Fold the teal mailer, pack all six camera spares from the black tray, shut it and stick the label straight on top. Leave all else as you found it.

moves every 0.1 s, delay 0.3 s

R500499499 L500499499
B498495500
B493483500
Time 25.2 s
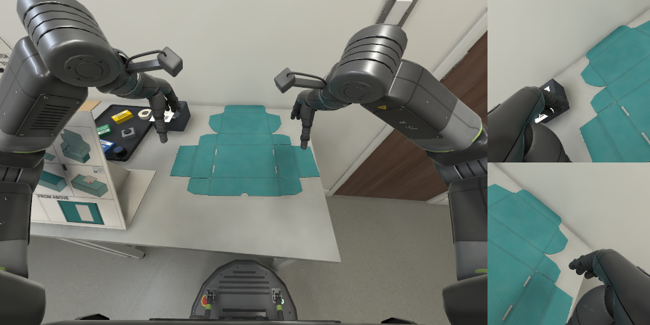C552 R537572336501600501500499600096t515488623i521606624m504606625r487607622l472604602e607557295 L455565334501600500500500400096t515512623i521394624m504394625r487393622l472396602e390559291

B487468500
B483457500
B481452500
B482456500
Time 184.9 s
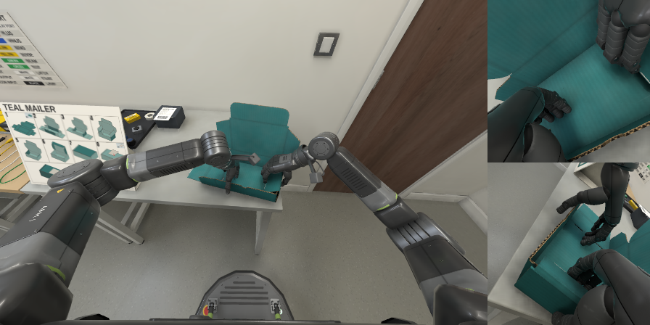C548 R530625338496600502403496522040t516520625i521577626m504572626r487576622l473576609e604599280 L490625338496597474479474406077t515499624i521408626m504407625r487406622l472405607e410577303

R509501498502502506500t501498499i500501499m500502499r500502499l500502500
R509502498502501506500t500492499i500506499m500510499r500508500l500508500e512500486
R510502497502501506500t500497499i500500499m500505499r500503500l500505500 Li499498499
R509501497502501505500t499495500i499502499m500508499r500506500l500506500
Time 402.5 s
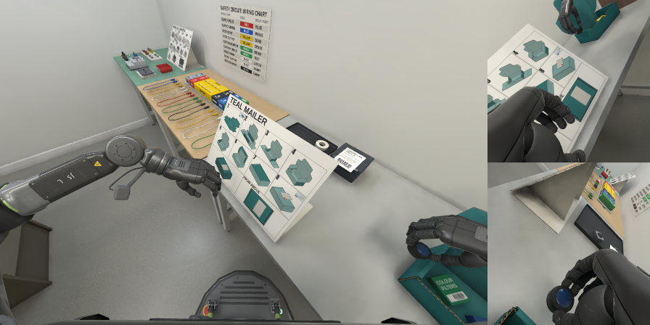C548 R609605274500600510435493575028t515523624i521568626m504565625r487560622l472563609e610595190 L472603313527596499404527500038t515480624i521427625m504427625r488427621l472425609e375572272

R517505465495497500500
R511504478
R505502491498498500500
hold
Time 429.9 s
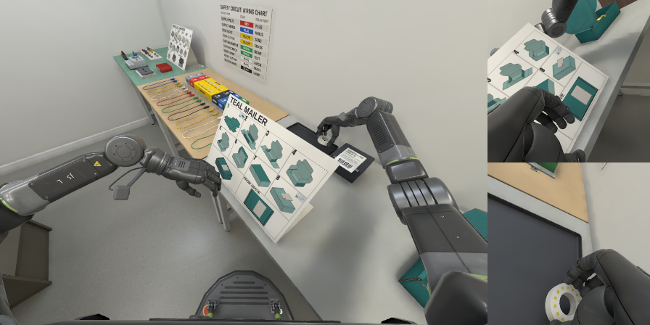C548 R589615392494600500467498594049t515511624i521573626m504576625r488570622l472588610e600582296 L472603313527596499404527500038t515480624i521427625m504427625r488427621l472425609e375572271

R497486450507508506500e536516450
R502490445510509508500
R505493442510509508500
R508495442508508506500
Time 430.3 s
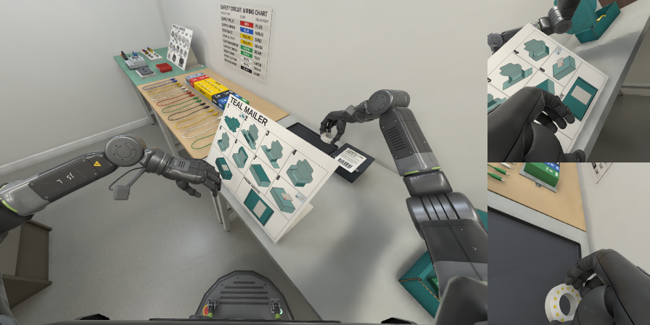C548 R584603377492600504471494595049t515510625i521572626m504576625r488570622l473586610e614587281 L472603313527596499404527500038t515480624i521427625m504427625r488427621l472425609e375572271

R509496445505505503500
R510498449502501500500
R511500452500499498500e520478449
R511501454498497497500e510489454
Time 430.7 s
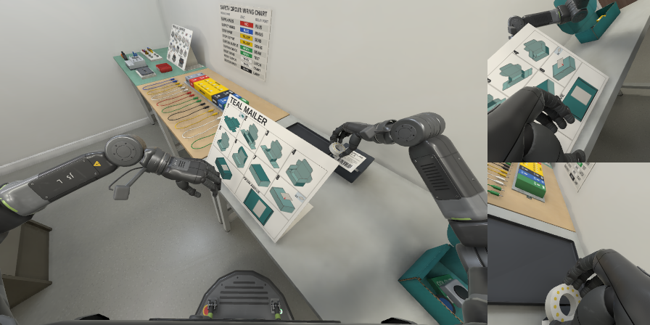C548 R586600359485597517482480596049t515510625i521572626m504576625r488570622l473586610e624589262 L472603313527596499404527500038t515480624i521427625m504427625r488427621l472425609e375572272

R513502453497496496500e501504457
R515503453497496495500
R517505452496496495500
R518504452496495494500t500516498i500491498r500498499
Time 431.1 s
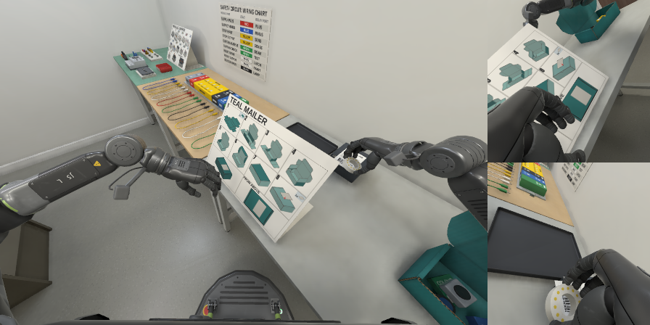C548 R591600337487597519481479596049t515510625i521572625m504576625r488570622l473586610e632584236 L472603313527596499404527500038t515480624i521427625m504427625r488427621l472425609e375572272

R519504453495494494500
R519504452495494494500
R520504452495495494500
R520505452496495494500
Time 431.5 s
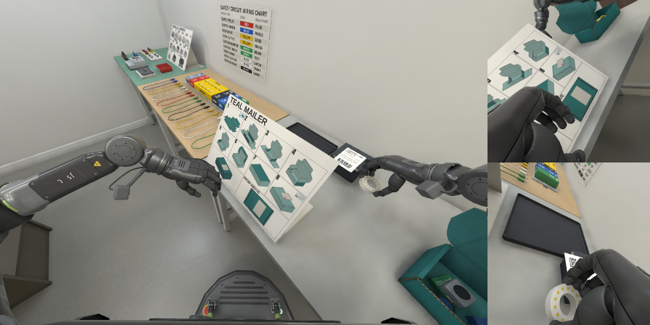C548 R597602321492599515475484596048t515510625i521572625m504576625r487569621l473586610e628590224 L472603313527596499404527500038t515480624i521427625m504427625r488427621l472425609e375572272

R521505453496495495500
R521505454496496496500
R521504454497497497500
R521505454498498498500
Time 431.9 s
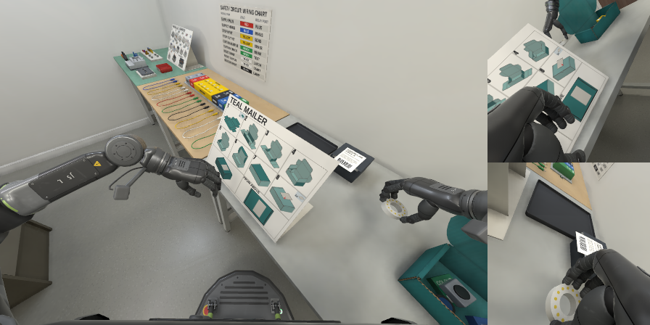C548 R606604299500600509466491594048t515511624i521572625m504576625r487569621l473586610e619598207 L472603313527596499404527500038t515480624i521427625m504427625r488427621l472425609e375572272

R522504453498500499500
R524503451498503501500
R525501449497506503500
R526501448497508505500
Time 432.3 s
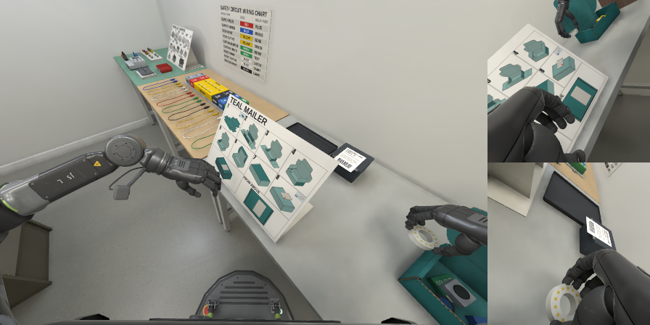C548 R614606281504600507463495593048t515511624i521572625m504576625r487569621l473587610e608602195 L472603313527596499404527500038t515480624i521427625m504427625r488427621l472425609e375572272

R526501449497510506500
R526502451497510506500
R523503457496509505500
R520503464497506503500
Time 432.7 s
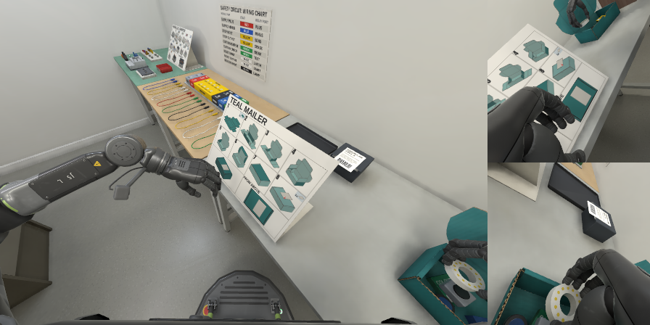C548 R624606261500600504471496596048t515511624i521572625m504576625r487569621l473587610e599602186 L472603313527596499404527500038t515480624i521427625m504427625r488427621l472425609e375572272

R515508473498504502500
R511517481
R506522489
R503520496
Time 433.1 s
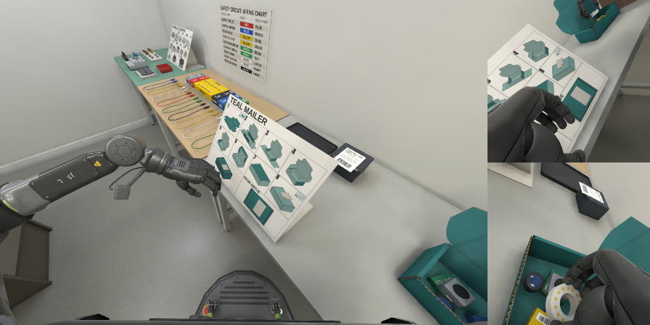C548 R631607246495600501481498598048t515511624i521572625m504576625r487569621l473587610e595600181 L472603314527596499404527500038t515480624i521427625m504427625r488427621l472425609e375572273

R501515500
R500510501
R499506501
Rr501500501
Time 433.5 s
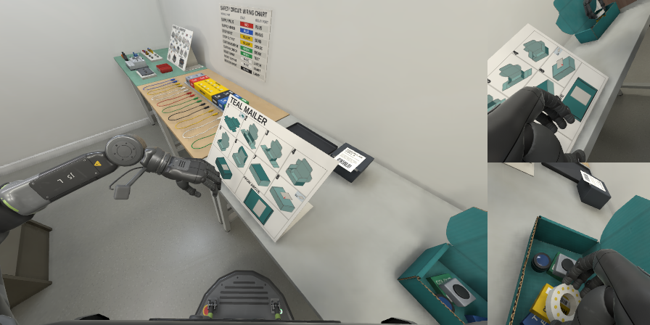C548 R635615240493600500482499598048t515511624i521572625m504576625r487569621l473587610e590602180 L472603314527596499404527500038t515480624i521427625m504427625r488427621l472425609e375572273

hold
hold
Rm501496499r500498499
Rt500512499i499494499m501497499
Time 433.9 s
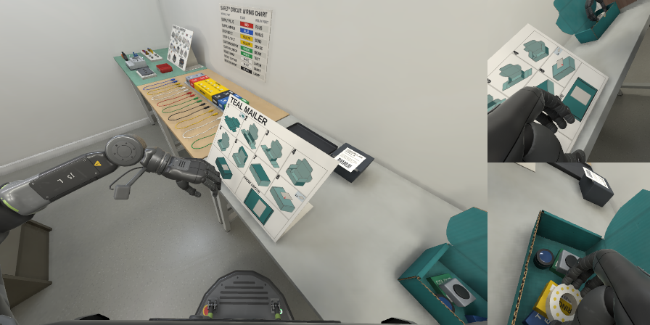C548 R635618240494600500482499598048t515511624i522572625m504576625r487569621l473587610e590603180 L472603314527596499404527500038t515480624i521427625m504427625r488427621l472425609e375572273

Rt500504500i500498500m500499500r500499500l500501500
Rt500499500i500501500m499500500r500501501
Rt500499500i500501500m499501500r500502500
Rt500499500i500502500m500502500r500503500l500502499
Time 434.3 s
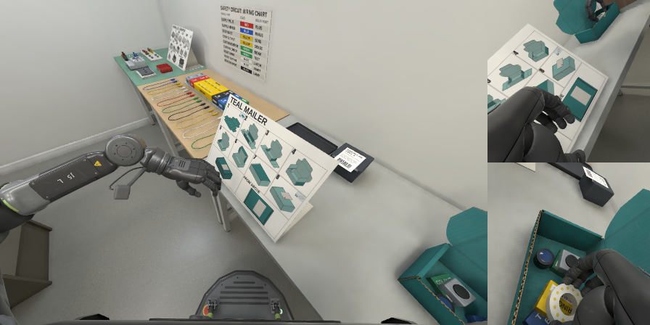C548 R634618240494600500482499598049t515510624i522573626m504576625r487570621l473588610e590603180 L472603314527596499404527500038t515480624i521427625m504427625r488427621l472425609e375572272

Rt500498500i500502500m500503500r500503500l500503499
Rt500495500i500507500m500507500r500507500l500506498
Rt500491500i500515500m500512501r500514500l500510496
Rt500494500i499514500r500515500
Rt500498500m501507500r500512500
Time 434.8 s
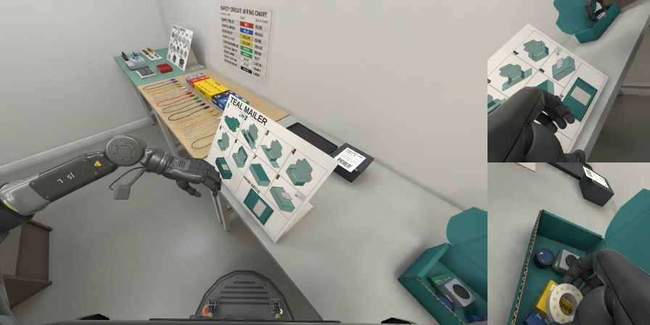C548 R634618240494600500482499598054t515508624i522575626m503579625r487573622l472591609e590603180 L472603314527596499404527500038t515480624i521427625m504427625r488427621l472425609e375572272

Rt500501500l499500500
Rl500498501
Rt500501500l500497501
Rl500497501
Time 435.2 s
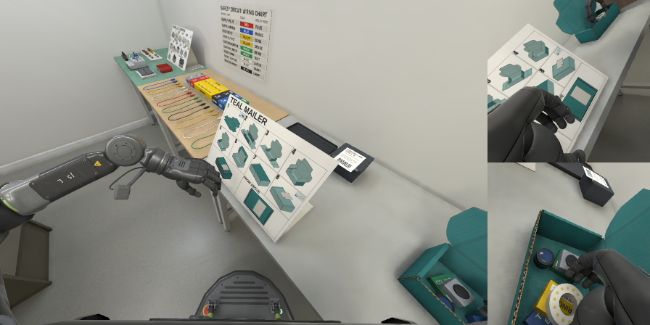C548 R634618240494600500482499598074t515501624i521590626m504590625r487590622l472599605e590603180 L472603314527596499404527500038t515480624i521427625m504427625r488427621l472425609e375572272

Rl500497501
Rl500496502
Rl501496502
Rl500498501
R500500502
Rl500501500
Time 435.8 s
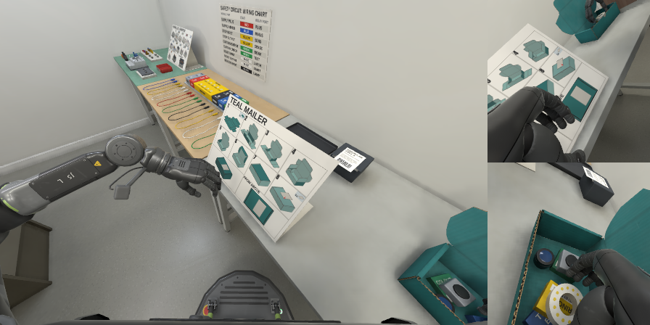C548 R634618240494600500482499598074t515502624i521590626m504591625r487591622l472593608e590603180 L472603314527596499404527500038t515480624i521427625m504427625r488427621l472425609e375572272

hold
hold
R499491502
R499483502
R499477503
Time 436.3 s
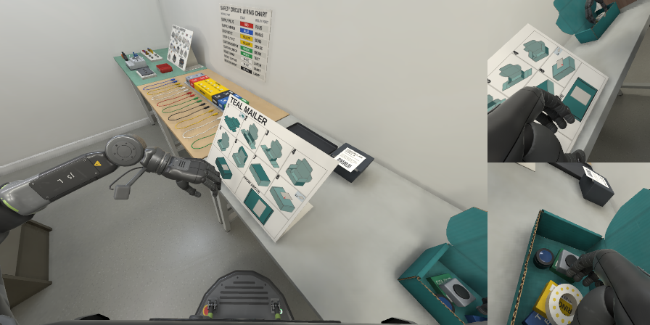C548 R635618241494600500482499598073t515502624i521590626m504591625r487591622l472593608e590603180 L472603314527596499404527500038t515480624i521427625m504427625r488427621l472425609e375572272

R498476504
R493477509
R489479514
R485483520500499500500
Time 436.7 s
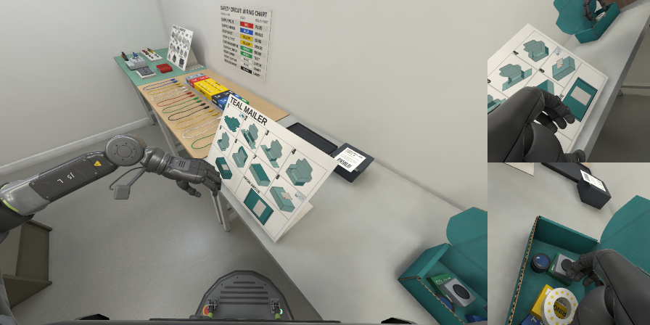C548 R634612241494600500482499598073t515502624i521590626m504591625r487591622l472593608e593600180 L472603314527596499404527500038t515480624i521427625m504427625r488427621l472425609e375572272

R483488524501498500500
R480491530501497500500
R478492534501496499500t500502500i500499500m500498500r500499500l500499501
R475492539501494499500t500504500m500499500
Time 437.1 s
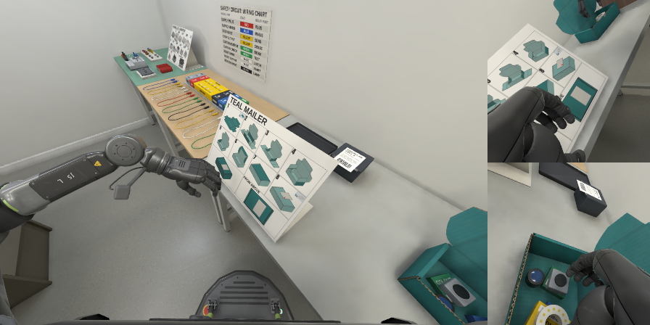C548 R631605246494600500482499598073t515502624i521590626m504591625r487591622l472593608e596599181 L472603314527596499404527500038t515480624i521427625m504427625r488427621l472425609e375572273

R473493542502493499500t500502500m500498500
R471494545502492500500t500504500i500499500r500499500
R470495546503492499500t500502500i500499500m500497500r500498500l500499500
R470495547503491499500t500503500m500499500r500497500
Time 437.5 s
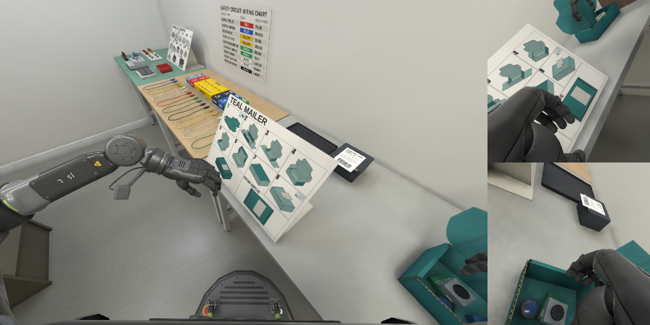C548 R621601260495600501475498597070t515505624i521590626m504590625r487590622l473590609e604599187 L472603314527596499404527500038t515480624i521427625m504427625r488427621l472425609e375572272

R471495547503491499500t500507500i500497500m500498500
R472495547503491499500t500501500i500501500m499500500l499503499
R473496545503491499500t500501500i500499500m500497500r500498500l499502499
R475496540503492500500t500501500m500499500r500497500l499501499
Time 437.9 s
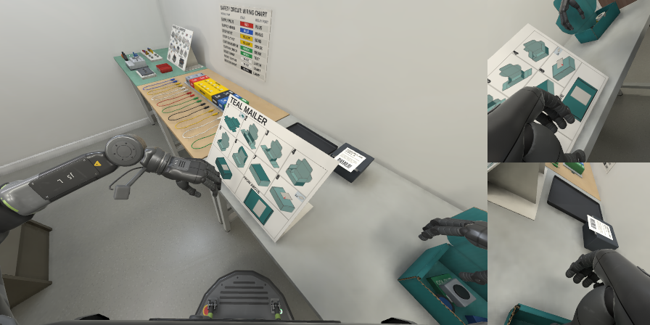C548 R609600278496600503464496593066t515508624i521589626m504588625r487588622l473586610e614596197 L472603313527596499404527500038t515480624i521427625m504427625r488427621l472425609e375572272

R478497537502493500500t500506500i500497500m500499500r500498500l499501499
R481498532502494500500t500499500i500497500m500498500
R485499526502495499500t500502500i500499500
R491499516t500496500i500499500
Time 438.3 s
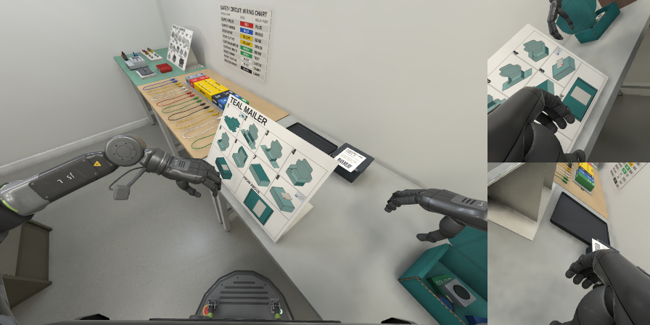C548 R599598295497600506453493588061t515511624i521587626m504586625r487585622l473584611e625590210 L472603313527596499404527500038t515480624i521427625m504427625r488427621l472425609e375572272

R497499507501499500500i500499500
hold
Rt500499500
hold
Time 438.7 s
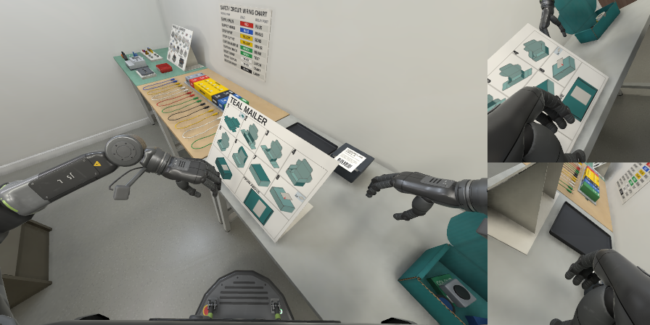C548 R594598303497600507448493585058t515512624i521585626m504584625r487585622l473583611e629585216 L472603313527596499404527500038t515480624i521427625m504427625r488427621l472425609e375572272

B498499500
B491497500
B480493500
B468488500
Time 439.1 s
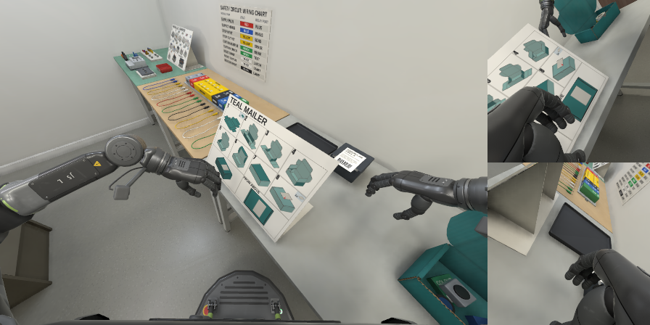C548 R594598303497600507448492585060t515509624i521585626m504584625r487585622l473583611e629585216 L472603313527596499404527500038t515480624i521427625m504427625r488427621l472425609e375572272

B459485500
B451482500
B444480501
B440478501
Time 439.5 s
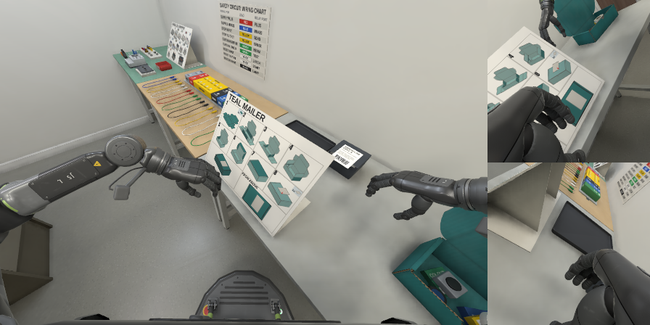C548 R594598302497600507448493585060t515509624i521585626m504584625r487585622l473583611e630586211 L473603312527596499404527500038t515480624i521427625m504427625r488427621l472425609e376571268

B437477500
B437477500
B439478500
B442479501
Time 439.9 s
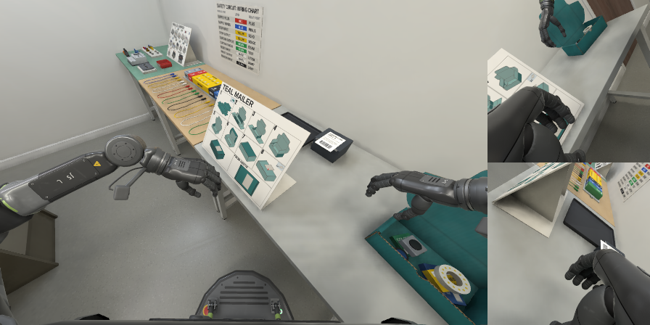C548 R594598303497600507448492585060t515509624i521585626m504584625r487585622l473583611e630585212 L472603313527596499404527500038t515480624i521427625m504427625r488427621l472425609e376572268

B447480500
B454483500
B463486500
B473490500
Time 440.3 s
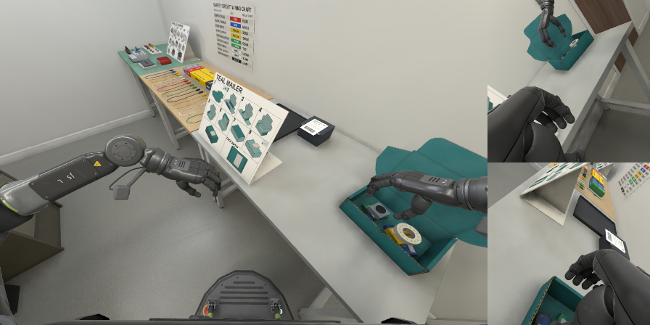C548 R594598304497600507448492585060t515509624i521585626m504584625r487585622l473583611e630585214 L472603314527596499404527500038t515480624i521427625m504427625r488427621l472425609e376572270

B483494500
B493498499
B500500494
B501500485
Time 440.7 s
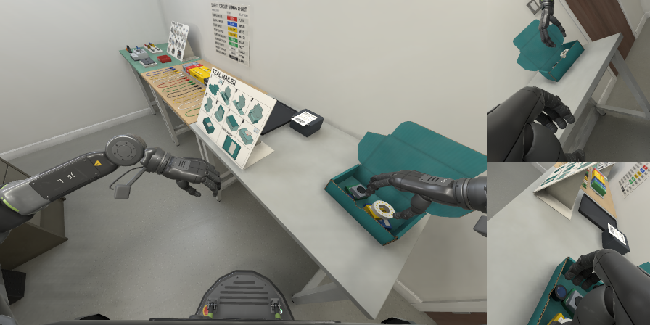C548 R594598304497600507448492585060t515509624i521585626m504584625r487585622l473583611e629585218 L472603314527596500404527500038t515480624i521427625m504427625r488427621l472425609e375572274

B501500474
B500500464
B500500454
B499500446
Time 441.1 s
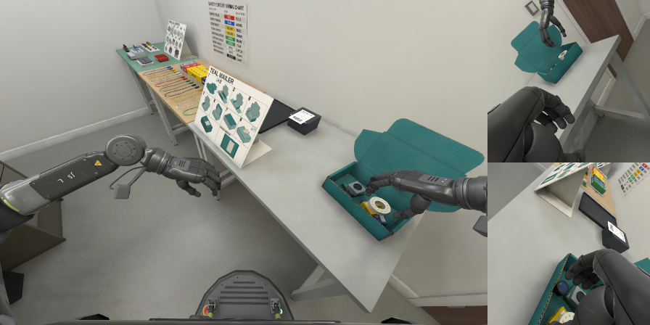C548 R594598304497600507448492585060t515509624i521585626m504584625r487585622l473583611e629585216 L472603314527596499404527500038t515480624i521427625m504427625r488427621l472425609e375572272

B500500438
B500500431
B500500427
B500500422
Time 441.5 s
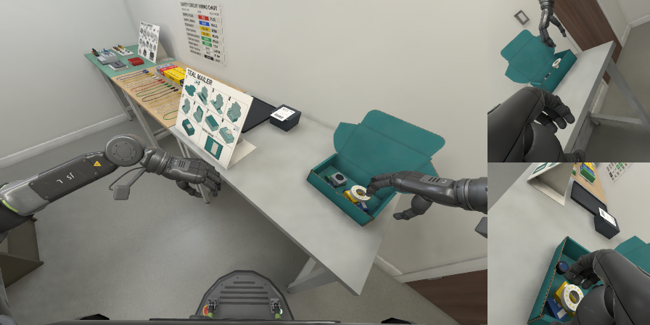C548 R594598303497600507448492585060t515509624i521585626m504584625r487585622l473583611e628585213 L472603313527596499404527500038t515480624i521427625m504427625r488427621l472425609e376572275

B500500417
B500500416
B500500415
B500500416
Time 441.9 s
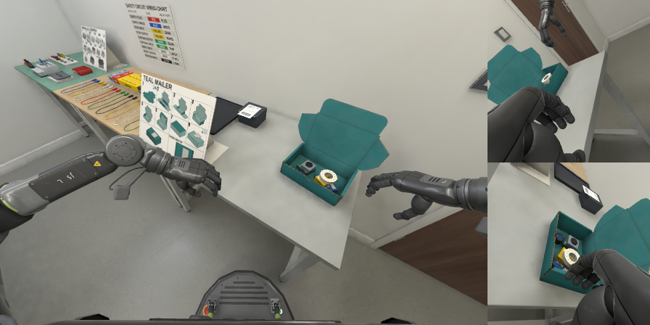C548 R594598303497600507448492585060t515509624i521585626m504584625r487585622l473583611e628585212 L472603313527596499404527500038t515480624i521427625m504427625r488427621l472425609e376572276

B500500418
B500500422
B500500425
B500500431
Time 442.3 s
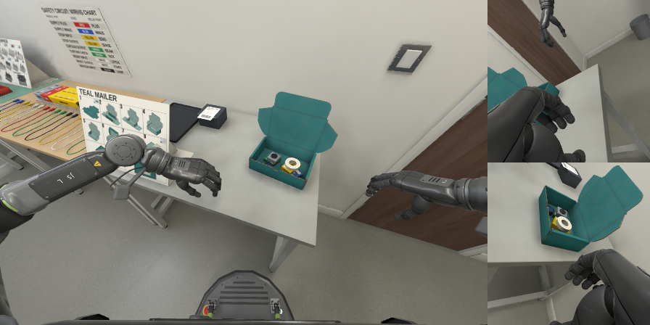C548 R594598303497600507448492585060t515509624i521585626m504584625r487585622l473583611e628586212 L472603313527596499404527500038t515480624i521427625m504427625r488427621l472425609e376572276

B500500438
B500500444
B500500454
B500500463
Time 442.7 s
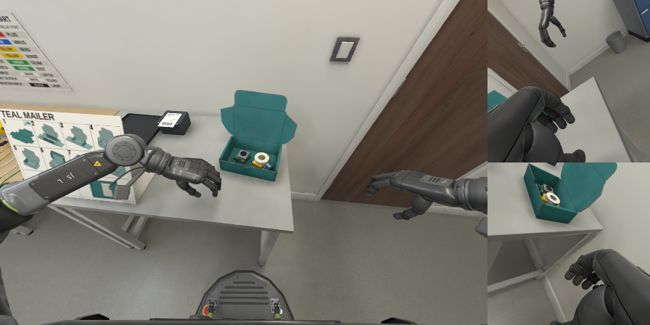C548 R594598303497600507448492585060t515509624i521585626m504584625r487585622l473583611e629586213 L472603313527596499404527500038t515480624i521427625m504427625r488427621l472425609e376572275

B500500473
B500500482
hold
hold
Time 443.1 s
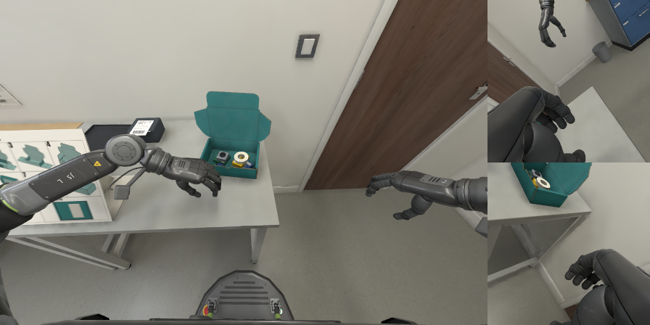C548 R594598303497600507448492585060t515509624i521585626m504584625r487585622l473583611e629586215 L472603313527596499404527500038t515480624i521427625m504427625r488427621l472425609e375572273

hold
B500500499
L501498502500500499500
L504495504501500496500
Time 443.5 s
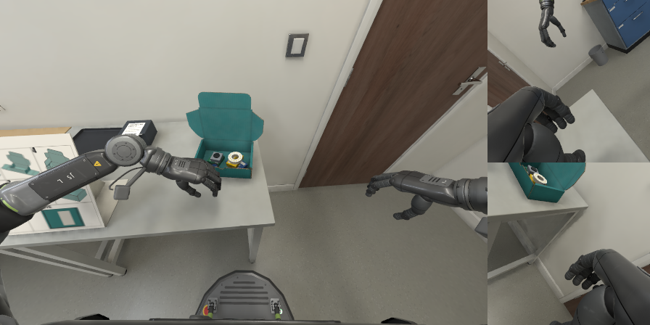C548 R594598303497600507448492585060t515509624i521585626m504584625r487585622l473583611e629585216 L472603313527596499404527500038t515480624i521427625m504427625r488427621l472425609e375572272

L507491506501500493500e501499502
L509487509502500491500e501498503
L511482512502500489500e502497504
L513478516503499486500e502498505
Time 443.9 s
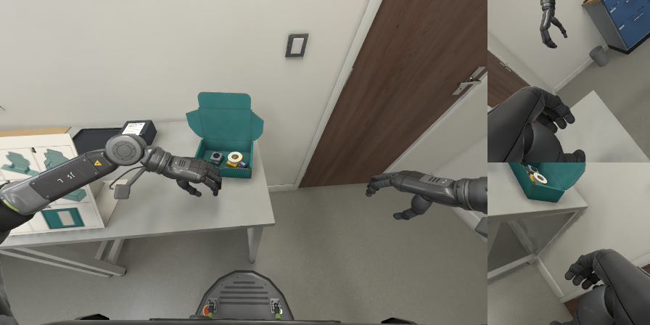C548 R594598303497600507448492585060t515509624i521585626m504584625r487585622l473583611e629585216 L473602314529596500404529500038t515480624i521427625m504427625r488427621l472425609e375572272

L513473521504497484500e502498505
L513470525505495482500e502498506
L512465531506493480500e503497506
L510463537506490479500e503497507
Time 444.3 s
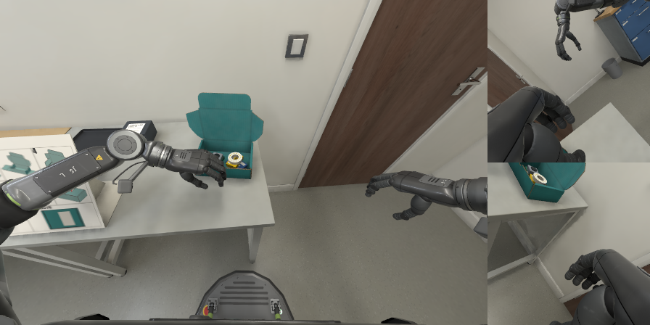C548 R594598304497600507448492585060t515509624i521585626m504584625r487585622l473583611e629586216 L478596319542591503409542501038t515480624i521427625m504427625r488427621l472425609e376571274

L506459544507487479500e504496508
L500460549507483480500e504496508
L494460555506480481500e504495508
L487463560505477483500e505495509
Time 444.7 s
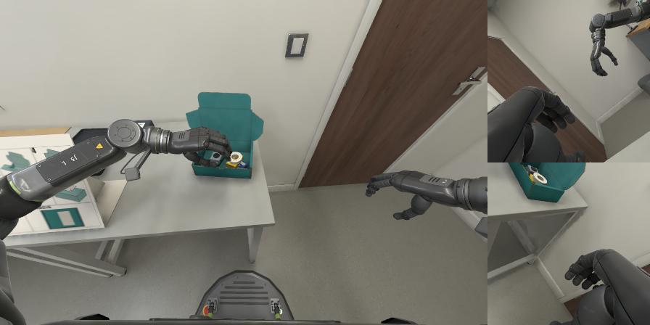C548 R594598303497600507448492585060t515509624i521585626m504584625r487585622l473583611e629586216 L484580333566573516426567497038t515480624i521427625m504427625r488427621l472425609e378569278

L480467564504474486500e506495510
L472472567502471489500e506494510
L465480567499470492500e506493510
L459489565496469495500e506493510
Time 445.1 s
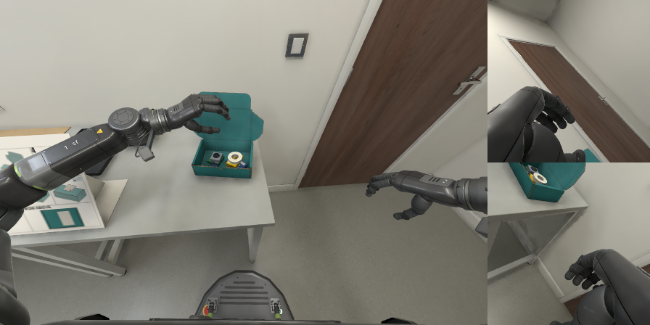C548 R594598303497600507448492585060t515509624i521585626m504584625r487585622l473583611e629585216 L483565353574556538444582487038t515480624i521427625m504427625r488427621l472425609e379568280

L455499560492469499500e506493510
L453508553488470502500e507492510
L453517545484473506500e507491510
L455523535481476508500e507491509
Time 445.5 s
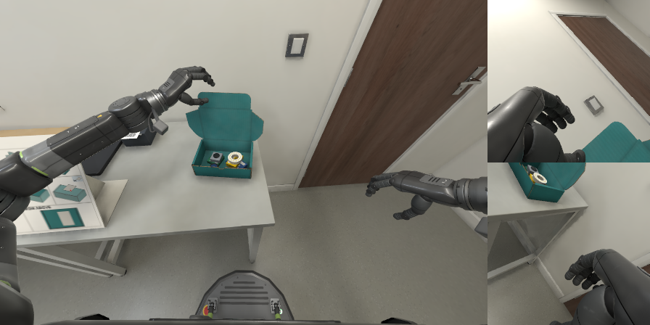C548 R594598303497600507448492585060t515509624i521585626m504584625r487585622l473583611e629586216 L467556383556549567466587465038t515480624i521427625m504427625r488427621l472425609e382564285

L459530525477480510500e507491510
L464531514475485511500e507489509
L470533503474490511500e507489508
L477529495474495509500e507488507
